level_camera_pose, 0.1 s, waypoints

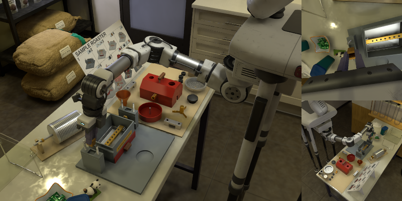R -215 781 769, -15 99 -7, 44 13 89, 19. Base. Camera 947, 0 62 79, 100 0 0
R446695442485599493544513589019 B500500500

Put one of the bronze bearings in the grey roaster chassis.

R446700442485599493544514589000
